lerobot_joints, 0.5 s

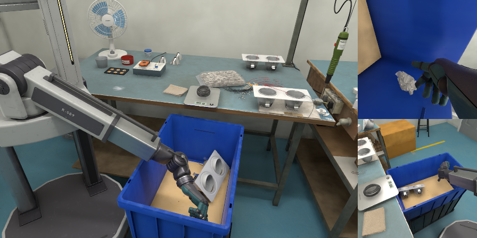R joints -50 59 153 -82 -51 42, 591 362 598, 55 -65 -53, 77 64 1, 0, tips 52 86 91, 16 58 121, 6 36 87, -9 31 78, -19 32 71. Torso joints 542. Camera 1016 22 1387, -71 46 -54, 54 84 1
{"j1.pos": -49.6, "j2.pos": 59.1, "j3.pos": 152.7, "j4.pos": -81.8, "j5.pos": -51.0, "j6.pos": 41.6, "grip.pos": 0, "thumb_x.pos": 51.6, "thumb_y.pos": 86.0, "thumb_z.pos": 91.5, "index_x.pos": 16.4, "index_y.pos": 57.6, "index_z.pos": 121.4, "middle_x.pos": 6.1, "middle_y.pos": 36.2, "middle_z.pos": 86.7, "ring_x.pos": -9.0, "ring_y.pos": 31.0, "ring_z.pos": 77.7, "little_x.pos": -19.3, "little_y.pos": 31.7, "little_z.pos": 70.7, "t1.pos": 541.9}

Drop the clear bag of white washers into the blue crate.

{"j1.pos": -49.6, "j2.pos": 59.1, "j3.pos": 152.7, "j4.pos": -81.8, "j5.pos": -51.0, "j6.pos": 41.6, "grip.pos": 0, "thumb_x.pos": 22.9, "thumb_y.pos": 46.8, "thumb_z.pos": 81.3, "index_x.pos": 17.5, "index_y.pos": 51.6, "index_z.pos": 120.3, "middle_x.pos": 6.0, "middle_y.pos": 36.3, "middle_z.pos": 86.9, "ring_x.pos": -8.9, "ring_y.pos": 31.2, "ring_z.pos": 78.0, "little_x.pos": -19.2, "little_y.pos": 31.7, "little_z.pos": 70.7, "t1.pos": 541.9}
